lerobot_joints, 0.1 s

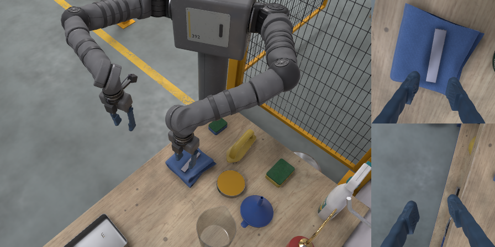R joints 106 34 -98 89 -113 113 -158, 569 -174 169, 0 0 -100, 9 100 0, 45. L joints 103 17 -108 76 -103 95 -172, 604 69 86, 0 0 -100, 31 95 0, 41. Camera 1100 289 1086, -53 -22 -82, -33 94 -5
{"right_j1.pos": 106.1, "right_j2.pos": 34.5, "right_j3.pos": -97.6, "right_j4.pos": 88.6, "right_j5.pos": -113.5, "right_j6.pos": 112.5, "right_j7.pos": -157.9, "right_grip.pos": 36, "left_j1.pos": 103.1, "left_j2.pos": 17.4, "left_j3.pos": -108.2, "left_j4.pos": 76.1, "left_j5.pos": -103.0, "left_j6.pos": 95.1, "left_j7.pos": -171.6, "left_grip.pos": 33}

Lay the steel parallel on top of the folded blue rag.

{"right_j1.pos": 106.1, "right_j2.pos": 34.5, "right_j3.pos": -97.6, "right_j4.pos": 88.6, "right_j5.pos": -113.5, "right_j6.pos": 112.5, "right_j7.pos": -157.9, "right_grip.pos": 36, "left_j1.pos": 107.2, "left_j2.pos": 21.5, "left_j3.pos": -107.5, "left_j4.pos": 83.0, "left_j5.pos": -102.5, "left_j6.pos": 97.6, "left_j7.pos": -166.2, "left_grip.pos": 33}
